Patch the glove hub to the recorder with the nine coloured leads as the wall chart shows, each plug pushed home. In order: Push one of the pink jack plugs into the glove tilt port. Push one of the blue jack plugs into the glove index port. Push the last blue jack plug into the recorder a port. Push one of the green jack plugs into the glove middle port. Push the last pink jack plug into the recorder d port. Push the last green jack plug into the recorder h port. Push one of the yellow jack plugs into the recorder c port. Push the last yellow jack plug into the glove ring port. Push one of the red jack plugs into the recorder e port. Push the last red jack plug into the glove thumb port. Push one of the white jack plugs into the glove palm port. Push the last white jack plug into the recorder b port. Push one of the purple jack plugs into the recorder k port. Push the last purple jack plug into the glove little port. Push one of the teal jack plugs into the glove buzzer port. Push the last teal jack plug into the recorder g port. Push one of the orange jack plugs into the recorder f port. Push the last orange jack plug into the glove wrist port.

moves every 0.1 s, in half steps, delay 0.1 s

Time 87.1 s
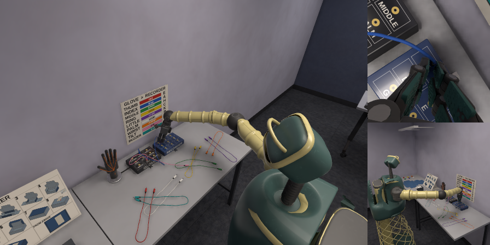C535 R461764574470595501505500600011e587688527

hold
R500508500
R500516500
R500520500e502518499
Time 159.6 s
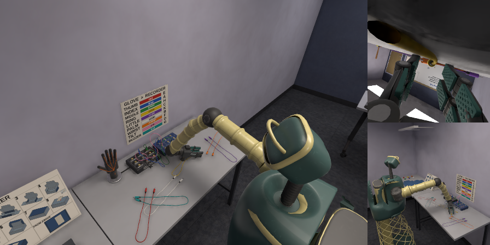C535 R536777553591530528471500596025e545664502

R500504500500500500475
hold
hold
R500500500
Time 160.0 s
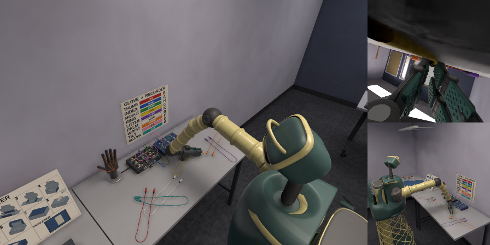C535 R536777553591530528471500596011e545664502

R500490500
R501474502499500503500
R499448503497502508500
R496426506495504515500e536428509
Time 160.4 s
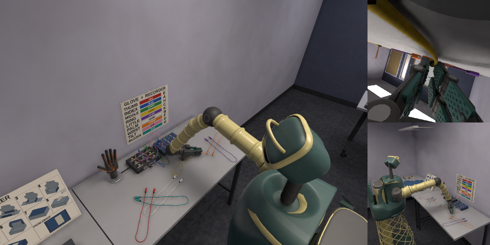C535 R536773554591531528471501596011e547658502

R488416513494506522500e555416514
R479414524492508529500e565418516
R468414533492510534500e563430515
R458416539490510534500e559444512
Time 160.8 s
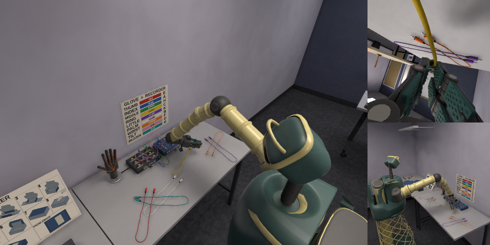C535 R531752559583552520476500597011e559640505

R455420542492508534500e555456512
R454424545494508533500
R453436548495508535500
R450454547495508535500
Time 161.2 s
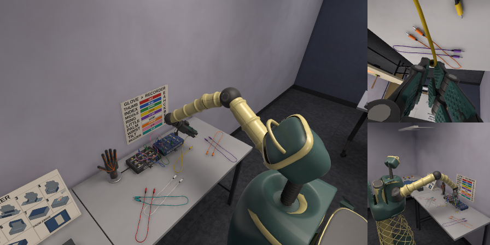C535 R522737567570571513482500598011e570633508

R450476547495508535500
R447496545496506536500e525524524
R447506544496506538500e521530526
R447508544497508536500e517534521
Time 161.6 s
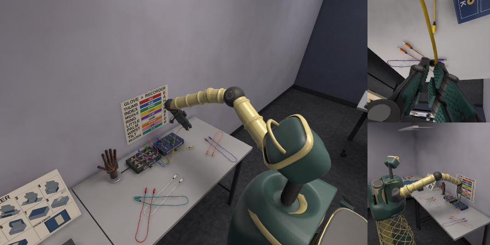C535 R510733577549587506487501599011e574638512

R447508544497508536500
R447510544498508538500
R447510544500508537500
R448510541500508537500
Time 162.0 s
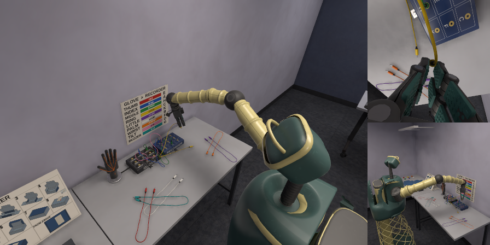C535 R498734587523597501493501600011e576646516

R447512539501508539500
R451520538501508539500
R463534530500508537500
R472550522502508536500
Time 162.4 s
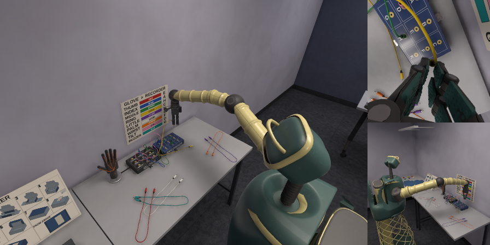C535 R486738597493600499500501600011e579654520

R483566511502508536500e560534529
R494576502502508532500e562536531
R499576498502504521500
R500568496500502511500
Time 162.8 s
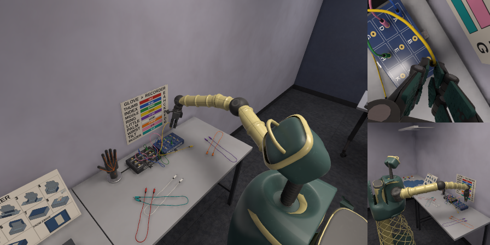C535 R484753599472596501505500600011e589661525

R498548496
R503528497
R504510498
hold
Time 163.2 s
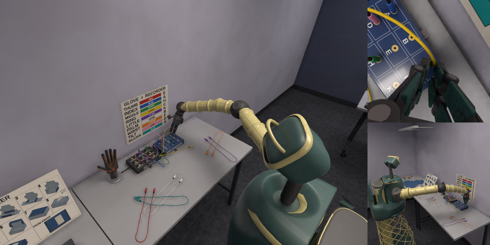C535 R484760598470595501505500600011e589665526

R499500498
R497500497
R497500497
R498506496
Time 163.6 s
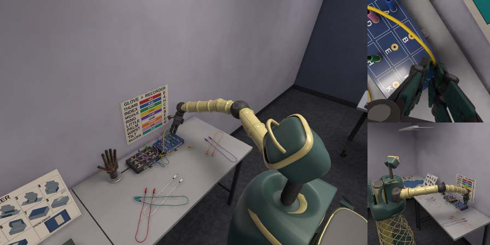C535 R484760598470595501505500600011e589665526

R498510496
R497512499
R498510501
R499510498
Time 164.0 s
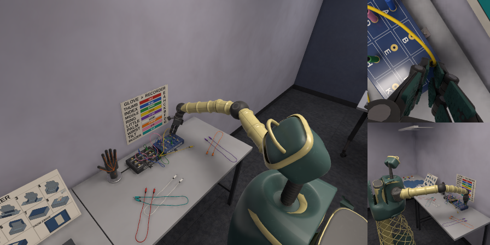C535 R484763598470595501505500600011e588667526

R499508498
R501506497
R499508498
hold
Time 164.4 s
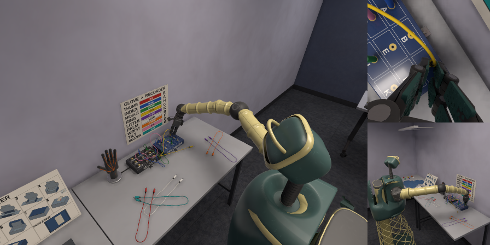C535 R484764598470595502506500600011e588667526

hold
hold
R499508498
R500514500
